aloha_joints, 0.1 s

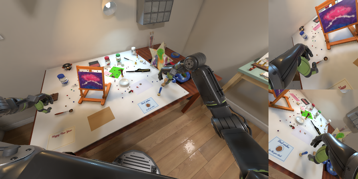R joints 55 23 -34 93 51 -86 -3, 566 -102 192, 5 -1 -100, 74 68 3, 34, tips 15 22 124, 24 71 125, 7 72 125, -10 40 66, -22 39 60. L joints 35 125 -74 123 49 -14 75, 286 532 139, 9 -9 -99, -89 -46 -4, 11, tips 17 -28 107, 17 -66 108, 6 -43 74, -10 -40 66, -21 -40 59. Torso joints 387. Base. Head 10 48. Camera 99 16 592, 66 11 -74, 17 -98 0
[0.605, 2.181, -1.299, 2.150, 0.849, -0.252, 1.304, 0.12, 0.017, -0.028, 0.107, 0.017, -0.066, 0.108, 0.006, -0.043, 0.074, -0.010, -0.040, 0.066, -0.021, -0.040, 0.059, 0.959, 0.404, -0.599, 1.618, 0.899, -1.502, -0.048, 0.36, 0.015, 0.022, 0.124, 0.024, 0.071, 0.125, 0.007, 0.072, 0.125, -0.010, 0.040, 0.066, -0.022, 0.039, 0.060, 0.387, 0.000, 0.000, 0.000, 0.173, 0.837]

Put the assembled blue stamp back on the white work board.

[0.605, 2.181, -1.299, 2.150, 0.849, -0.252, 1.304, 0.12, 0.017, -0.028, 0.107, 0.017, -0.067, 0.107, 0.006, -0.043, 0.074, -0.010, -0.040, 0.066, -0.022, -0.040, 0.059, 0.979, 0.405, -0.592, 1.648, 0.912, -1.544, -0.021, 0.36, 0.015, 0.022, 0.124, 0.024, 0.071, 0.125, 0.007, 0.072, 0.125, -0.010, 0.040, 0.066, -0.021, 0.039, 0.060, 0.387, 0.000, 0.000, 0.000, 0.172, 0.837]
